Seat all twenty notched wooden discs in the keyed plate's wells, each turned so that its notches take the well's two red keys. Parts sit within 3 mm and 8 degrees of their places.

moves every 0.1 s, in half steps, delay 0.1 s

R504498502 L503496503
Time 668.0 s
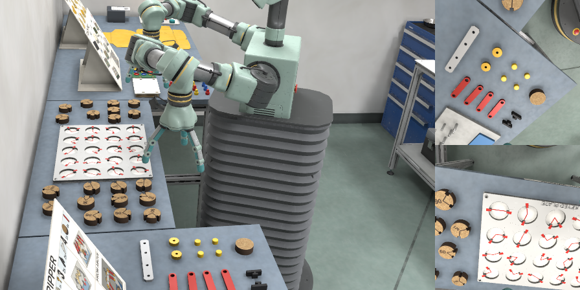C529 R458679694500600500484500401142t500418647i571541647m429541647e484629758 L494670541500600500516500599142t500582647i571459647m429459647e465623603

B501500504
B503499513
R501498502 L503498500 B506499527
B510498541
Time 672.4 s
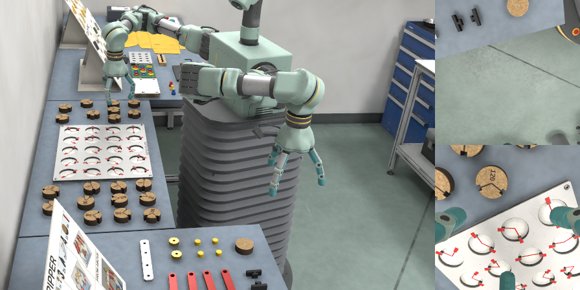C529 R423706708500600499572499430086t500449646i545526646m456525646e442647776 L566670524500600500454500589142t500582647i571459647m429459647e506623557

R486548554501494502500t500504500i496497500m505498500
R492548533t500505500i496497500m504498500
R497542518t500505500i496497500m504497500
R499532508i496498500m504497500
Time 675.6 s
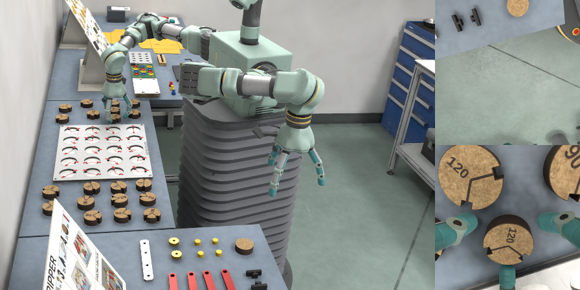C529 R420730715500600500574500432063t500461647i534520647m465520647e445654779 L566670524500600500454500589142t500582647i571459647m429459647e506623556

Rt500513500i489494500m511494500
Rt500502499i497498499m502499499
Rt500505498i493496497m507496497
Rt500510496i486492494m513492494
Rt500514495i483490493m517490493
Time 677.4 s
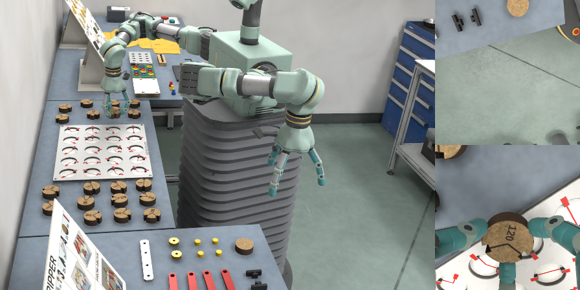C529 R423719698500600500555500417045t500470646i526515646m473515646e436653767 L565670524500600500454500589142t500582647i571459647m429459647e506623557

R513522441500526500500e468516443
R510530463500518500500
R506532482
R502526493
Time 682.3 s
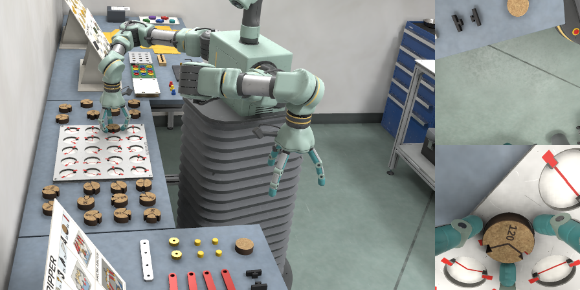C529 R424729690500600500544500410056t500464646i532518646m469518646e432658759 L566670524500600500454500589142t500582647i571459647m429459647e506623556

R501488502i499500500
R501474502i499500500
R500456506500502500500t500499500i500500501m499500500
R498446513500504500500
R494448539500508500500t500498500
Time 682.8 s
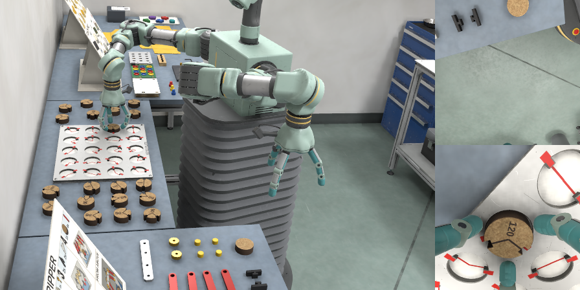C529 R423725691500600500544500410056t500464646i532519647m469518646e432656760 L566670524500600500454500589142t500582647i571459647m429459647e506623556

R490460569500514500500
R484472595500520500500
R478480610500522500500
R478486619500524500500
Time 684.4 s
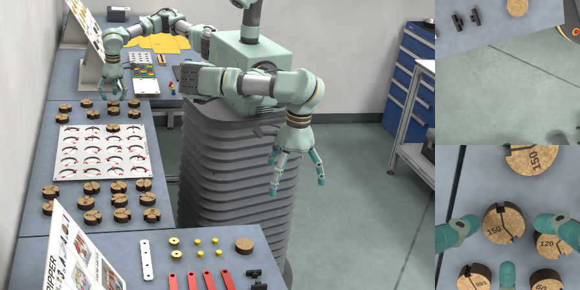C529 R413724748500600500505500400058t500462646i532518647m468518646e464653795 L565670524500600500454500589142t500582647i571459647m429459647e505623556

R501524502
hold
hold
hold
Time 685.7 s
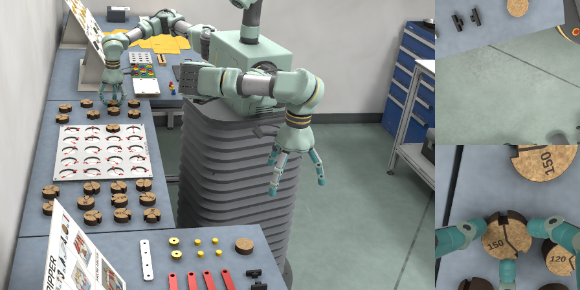C529 R413729749500600500505500400045t500469646i526515646m474515646e463653795 L565670524500600500454500589142t500582647i571459647m429459647e505623556

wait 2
Rt500505498i493496497m507496497
Rt500500501i499500500m500500501
Rt500499500i501501500m499501500
Rt500498500i502501500m498501500
Rt500497500i503502500m497502500
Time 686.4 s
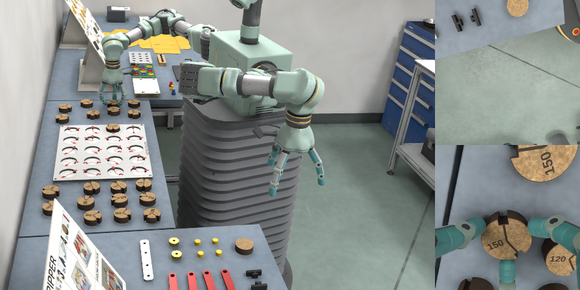C529 R413729749500600500505500400049t500467646i528516646m471516646e463653795 L565670524500600500454500589142t500582647i571459647m429459647e505623556

Rt500497500
Rt500498500i503502500
Rm498501500
R503500500t500499500i502501500
R501504502
R501506502
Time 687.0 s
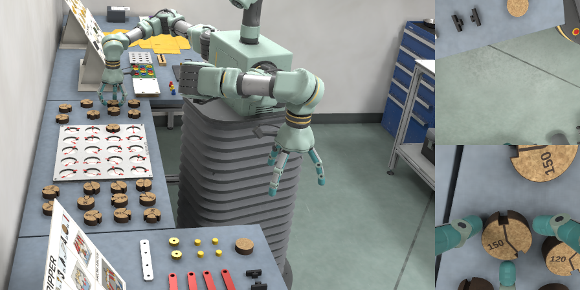C529 R413729749500600500505500400056t500464646i531518646m468518646e463653795 L565670524500600500454500589142t500582647i571459647m429459647e505623556

R500506500
hold
hold
hold
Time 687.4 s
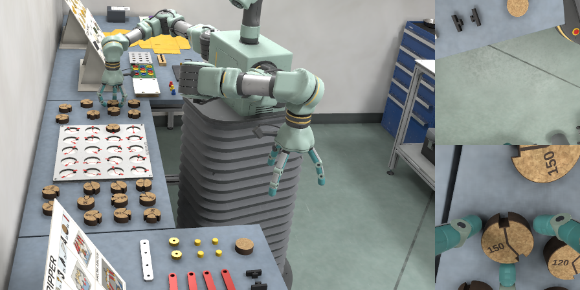C529 R413730749500600500505500400057t500464646i532518646m468518646e463653795 L565670524500600500454500589142t500582647i571459647m429459647e505623556

Rt500504500i497498500m503498500
Rt500511500i491494500m510495500
Rt500503499i496497499m505497499
Rt500502500i499499500m502499500
Rt500504499i495497498m505497498
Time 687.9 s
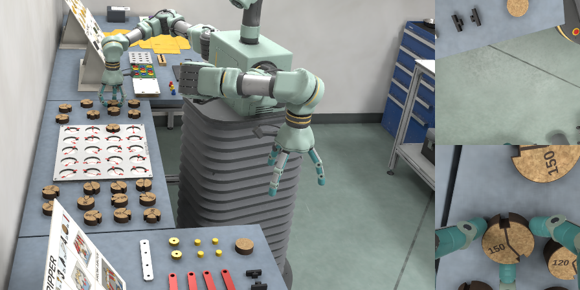C529 R413730749500600500505500400048t500468646i528516646m472516647e463653795 L565670524500600500454500589142t500582647i571459647m429459647e505623556

Rt500510497i488494496m511493496
Rt500514495i482491493m517490493
Ri483491494
Rt500512496
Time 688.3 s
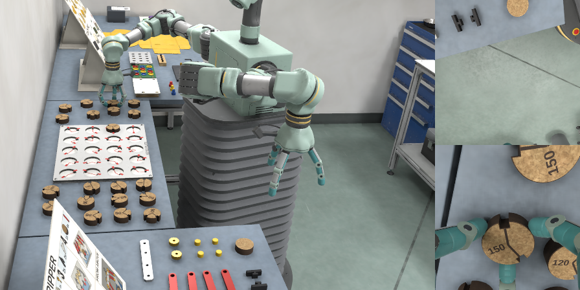C529 R413730749500600500505500400045t500470646i527516646m473515646e463653795 L565670524500600500454500589142t500582647i571459647m429459647e505623556

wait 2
R503486500
R504472499
R502454493500498500500
R500444482500492500500
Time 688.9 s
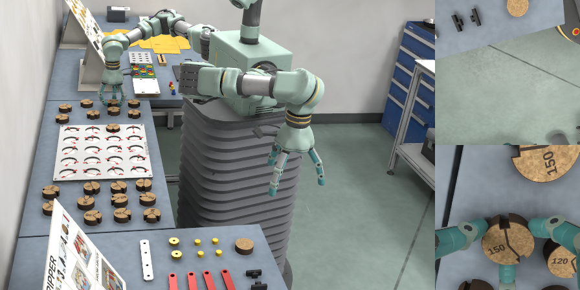C529 R413728749500600500505500400045t500470646i527515646m473515646e464653795 L565670524500600500454500589142t500582647i571459647m429459647e505623556

R496450461500480500500
R492462438500470500500
R491476421500460500500e443498461
R492482410500456500500
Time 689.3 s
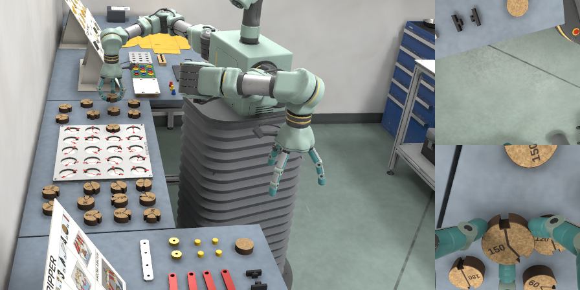C529 R412721742500600500516500401045t500470646i527515646m473515646e459653792 L566670524500600500454500589142t500582647i571459647m429459647e505623556

R492488407500452500500
R493492406500452500500
R492496404500452500500e433498436
R491496403500452500500
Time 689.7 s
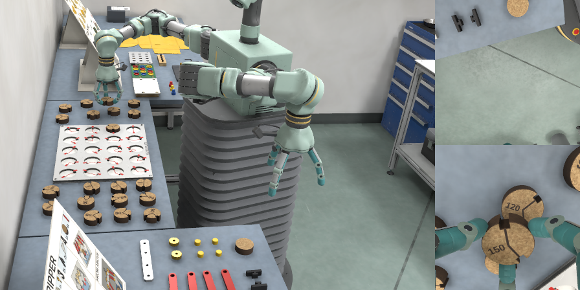C529 R410719727500600500541500409045t500470646i527515646m473515646e449652783 L565670524500600500454500589142t500582647i571459647m429459647e505623556

R488496403500452500500
R487496401500452500500
R485498400498452501500
R487498398498452501500
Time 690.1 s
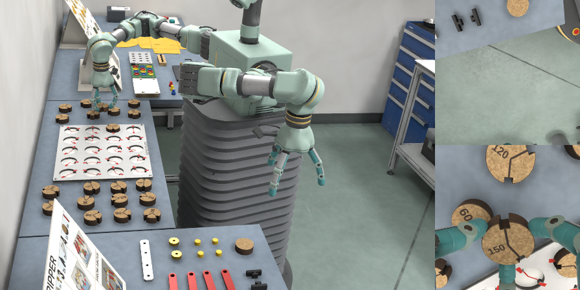C529 R408719711501600500565500424045t500470646i527515646m473515646e439652771 L565670524500600500454500589142t500582647i571459647m429459647e505623556

R489500401498454501500
R492504404500456500500
R494506413500460500500
R497510426498466501500
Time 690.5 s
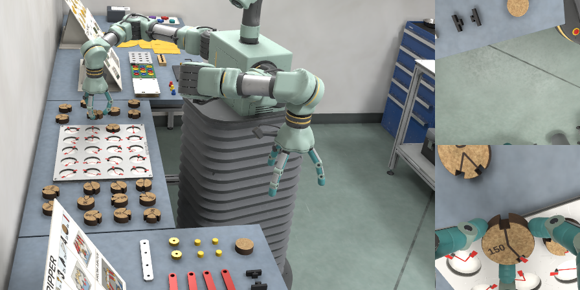C529 R406720695500600500582500443045t500470646i527515646m473515646e431652758 L565670524500600500454500589142t500582647i571459647m429459647e506623556

R498518449498476501500i485491494m517492493
R502526472498484501500
R501528489
R502524499
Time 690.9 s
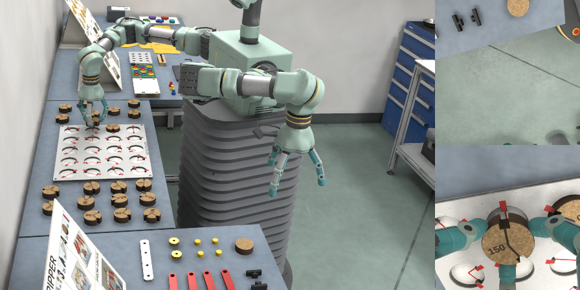C529 R405723686500600500589500455045t500470646i527515646m474516646e429654752 L566670524500600500454500589142t500582647i571459647m429459647e506623556

hold
hold
hold
R503498500
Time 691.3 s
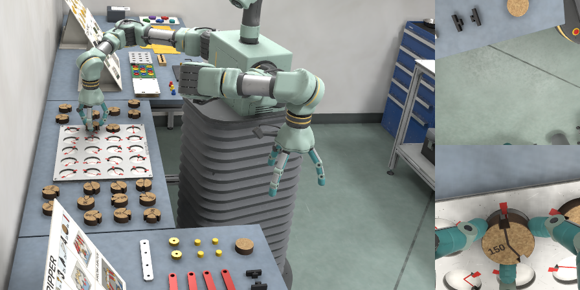C529 R405726686500600500590500456045t500470646i527515646m474516646e429655752 L566670524500600500454500589142t500582647i571459647m429459647e506623556

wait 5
R503498503
Ri483492494m516491494
hold
hold
hold
R500498503
R500498503500502500500
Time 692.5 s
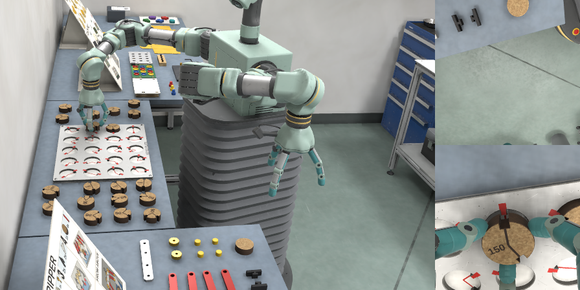C529 R405726686500600499590500456045t500470646i527515646m473515646e429655752 L566670524500600500454500589142t500582647i571459647m429459647e506623556

R498500504
R500502503e496494493
R500504503
R501504502
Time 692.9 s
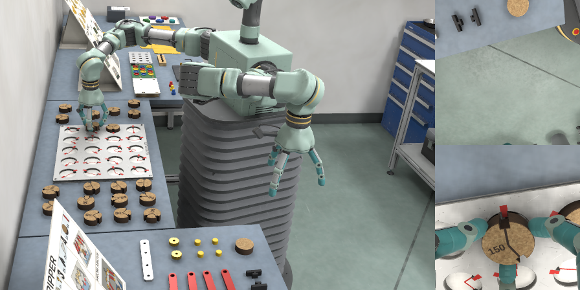C529 R405727686500600500589500455045t500470646i527515646m473515646e429655752 L566670524500600500454500589142t500582647i571459647m429459647e506623556

R501504502
R501506502
R501508502
R501508502
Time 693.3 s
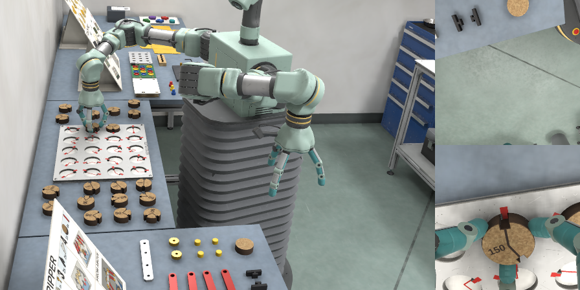C529 R405728686500600499589500455045t500471646i527516646m473516646e428655752 L566670524500600500454500589142t500582647i571459647m429459647e506623556

R501508502
R498508501
hold
hold
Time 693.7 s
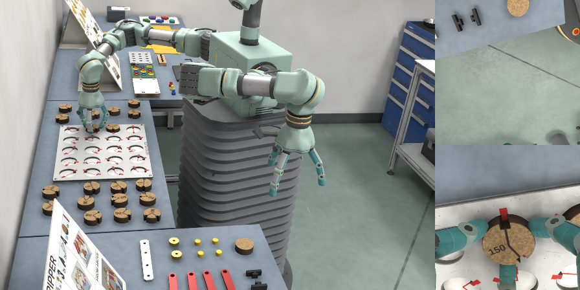C529 R405729686500600500589499455045t500471646i527516646m473516646e428655751 L566670524500600500454500589142t500582647i571459647m429459647e506623557

R498504501501500502500
hold
hold
hold
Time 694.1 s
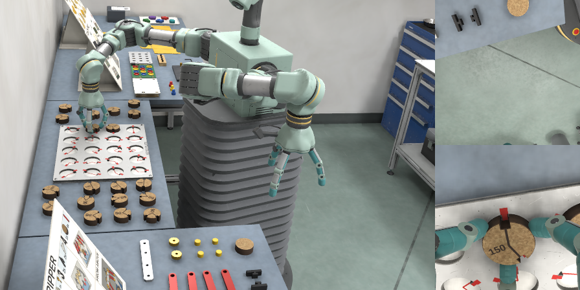C529 R405729686500600500589500455045t500471646i527516646m473516646e428655751 L566670524500600500454500589142t500582647i571459647m429459647e506623557

R500500503t500506498i491495497m508495497
R501496502t500499500i499500500m500500501
R501486504t500498500i501501500m499501500
R501472504t500497500i502501500m498501500
R501454507t500497500i503502500m497502500
R498442510500504500500t500495500i504502500m496502500
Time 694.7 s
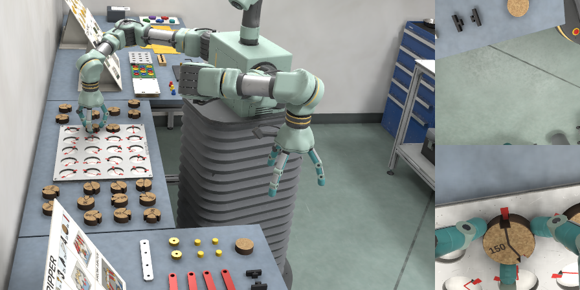C529 R405727687500600500589500455050t500468646i529517646m471517646e428654752 L565670524500600500454500589142t500582647i571459647m429459647e506623557

R480446532500514500500
R460456558500526500500t500496500
R441470582500536500500
R432480592500542500500
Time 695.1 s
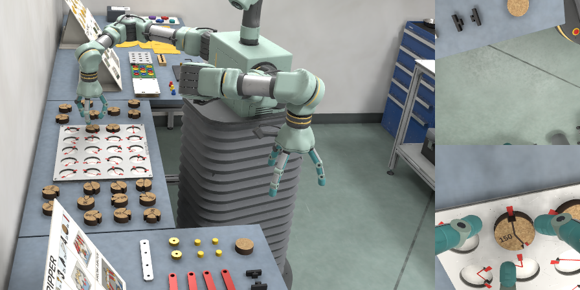C529 R401719692500600500585500447058t500463646i532519646m468519646e431650757 L566670524500600500454500589142t500582647i571459647m429459647e506623556

R426486595500546500500
R421490596500546500500
R420494594500546500500t500500501
R420500592501546502500
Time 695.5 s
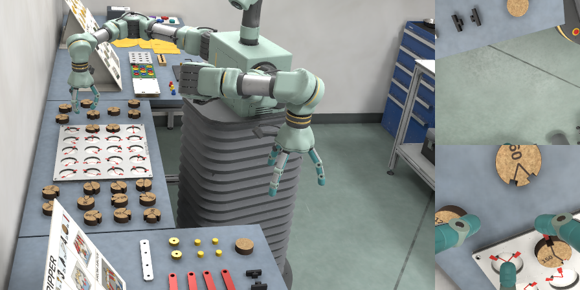C529 R388717707500600500569500428059t500462646i532519646m468519646e433650762 L566670524500600500454500589142t500582647i571459647m429459647e506623556

R425506590501546502500
R429512589501544502500
R435514584501540502500
R443518572501534502500
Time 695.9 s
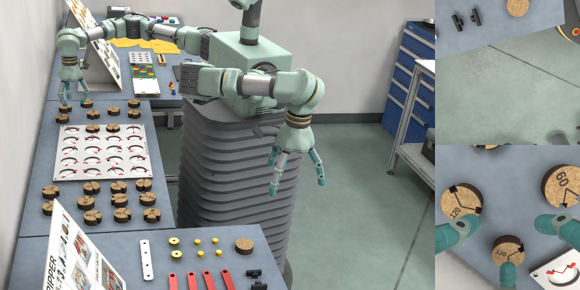C529 R375718722500600500548500412059t500462647i532519646m468519646e433652762 L565670524500600500454500589142t500582647i571459647m429459647e506623556

R458524549501524502500
R475530529501514502500
R489532512
R497524503
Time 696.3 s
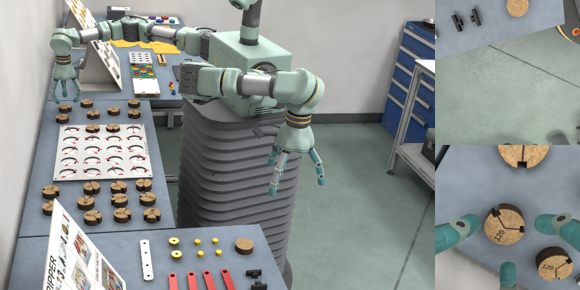C529 R368723730500600500536500407059t500462647i532519646m468519646e432654759 L565670524500600500454500589142t500582647i571459647m429459647e506623556

R502516499498502501500
hold
hold
R503498500500500500500
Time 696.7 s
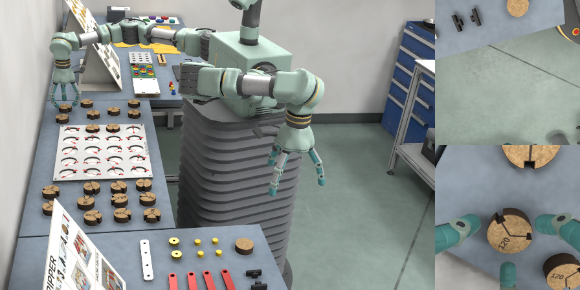C529 R368726730500600500535500406059t500462647i532519646m468519646e432656759 L565670524500600500454500589142t500582647i571459647m429459647e506623556

hold
R503496500
R503498497
R502504493
R503510492
R502514493
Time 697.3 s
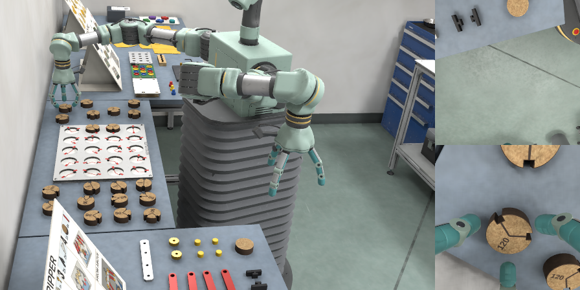C529 R368727729500600500535500406059t500462647i532519646m468519646e431656758 L566670524500600500454500589142t500582647i571459647m429459647e506623556

R503512497
R502510499
R503506500
R504504502
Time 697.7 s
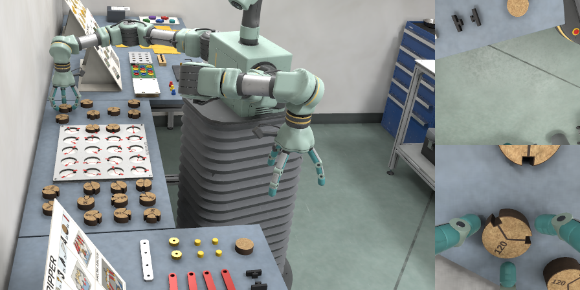C529 R368729729500600500535500406059t500462647i532519646m468519646e431657758 L565670524500600500454500589142t500582647i571459647m429459647e506623556

R504502502
hold
hold
hold
Rt500509500i493496500m507496500
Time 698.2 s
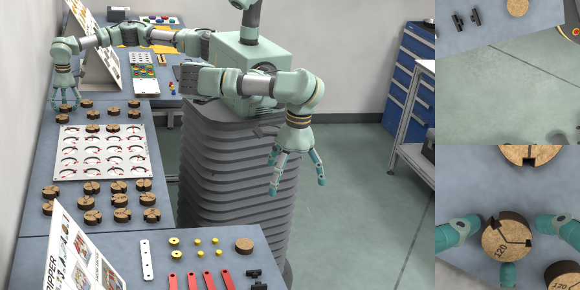C529 R368730729500600500535500406059t500462647i532519646m468519646e431657758 L565670524500600500454500589142t500582647i571459647m429459647e506623556

Rt500512500i490494500m510494500
Rt500508500i493496500m507495500
Rt500503499i496497499m504497499
Rt500508497i490494496m510494496
Rt500513495i484490493m517490493
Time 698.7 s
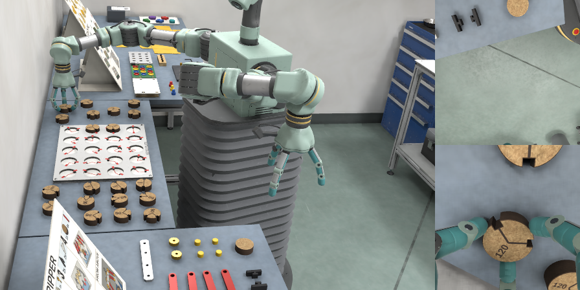C529 R368730729500600500535500406045t500470647i527516647m473516647e431657758 L565670524500600500454500589142t500582647i571459647m429459647e506623556

Rt500513495i484491493m516491493
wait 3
R502486499
R503472497
R508458491500498500500
R517450480500494500500
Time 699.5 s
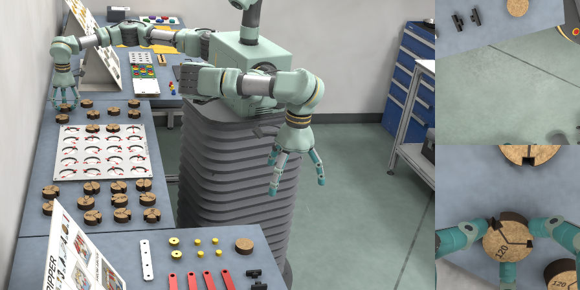C529 R368728729500600500535500406044t500470646i527515646m474516646e431656758 L565670524500600500454500589142t500582647i571459647m429459647e506623556

R535456455500488500500
R554466433500484500500
R571478416500480500500
R581482410500478500500
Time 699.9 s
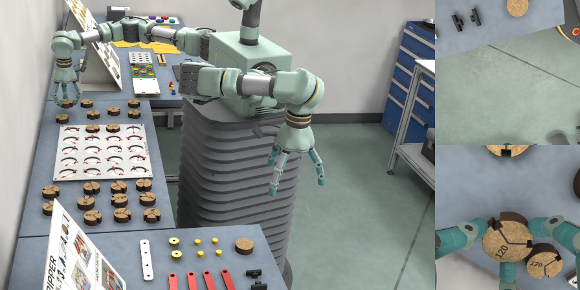C529 R373721722500600500541500409044t500470646i527515646m474516646e432653760 L566670524500600500454500589142t500582647i571459647m429459647e506623556

R584486407500476500500
R584490407500476500500e493492485
R584494407499476498500
R584496407499476498500
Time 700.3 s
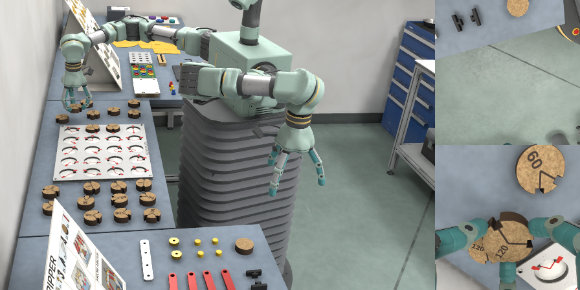C529 R387720707499600500553501415044t500470646i527515646m474516646e432652760 L565670524500600500454500589142t500582647i571459647m429459647e506623556

R583496403499476498500
R580496400500476500500
R580494400500476500500
R580496403500476500500
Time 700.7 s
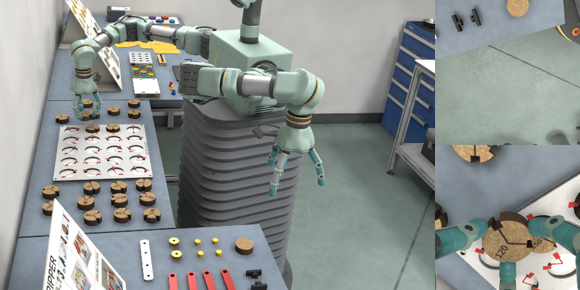C529 R400719691500600500564500423044t500470646i526515646m474516646e429652753 L566670524500600500454500589142t500582647i571459647m429459647e505623556

R581496407499478498500
R580498408499478498500
R578496407499478498500
R576496404500476500500e477496412
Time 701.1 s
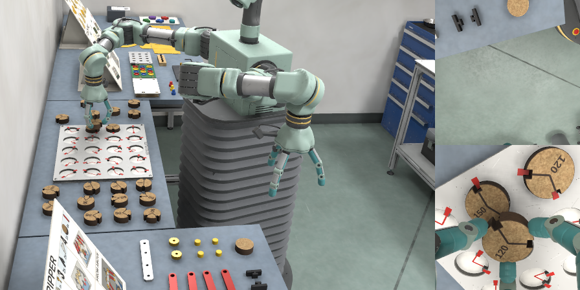C529 R413719675500600500573500432044t500470646i526515646m474516646e425653742 L566670524500600500454500589142t500582647i571459647m429459647e505623556

R576496401500476500500
R580498400500476500500
R583496403499476498500
R584496407499476498500
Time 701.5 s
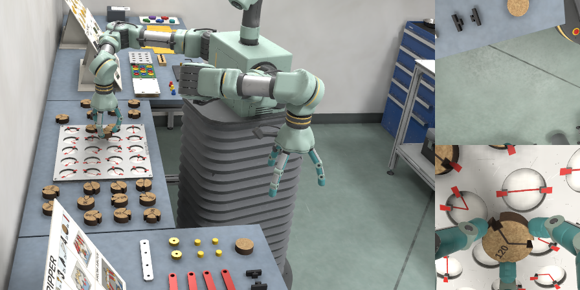C529 R425719659500600500582500442044t500470646i526515646m474516646e423653726 L566670524500600500454500589142t500582647i571459647m429459647e506623556

R584498410499476498500
R582498412500476500500
R582498409498476501500
R581498407498476501500
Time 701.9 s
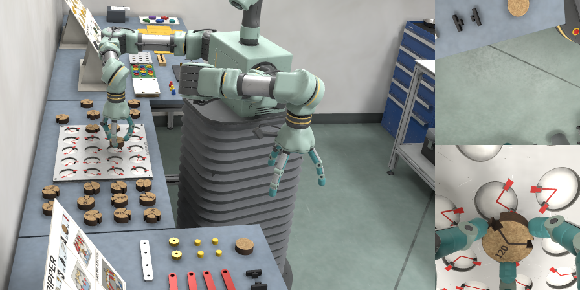C529 R439719644500600500589500454044t500470646i526515646m474516646e423653709 L566670524500600500454500589142t500582647i571459647m429459647e506623556

R580502408497478500500
R576504414499478498500
R569506423499480498500
R558508435500482500500
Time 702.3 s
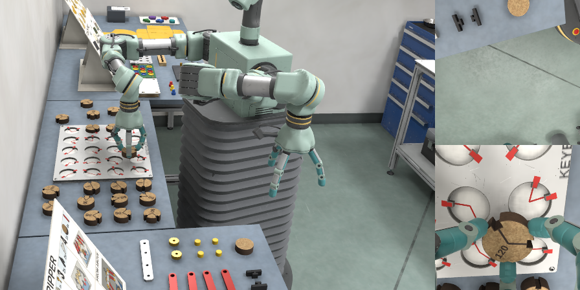C529 R452720628500600500594500466044t500470646i526515646m474516646e426655691 L566670524500600500454500589142t500582647i571459647m429459647e506623556

R542516454500488500500
R527522469498492501500
R514524486
R506520495
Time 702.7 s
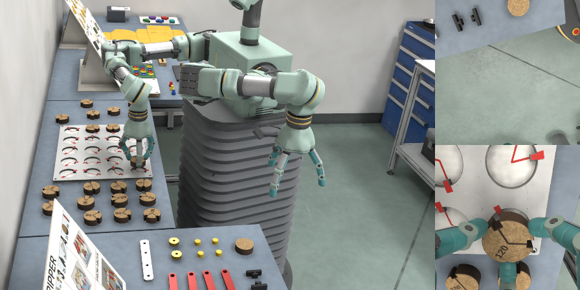C529 R458723620500600500596500473044t500470646i526515646m474516646e429657683 L566670524500600500454500589142t500582647i571459647m429459647e506623557

hold
hold
hold
R500498503
